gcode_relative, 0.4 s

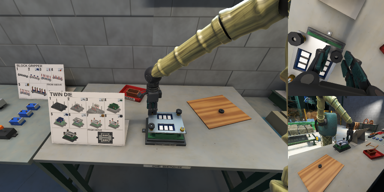R 675 -55 136, -1 0 -100, 100 9 -1, 45. Base. Camera 136 -1 659, 79 -1 -62, -1 -100 0

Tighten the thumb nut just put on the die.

G91 G1 X-0.1 Y0.1 Z0.3 A0.2 B0.0 C49.7 S44.8
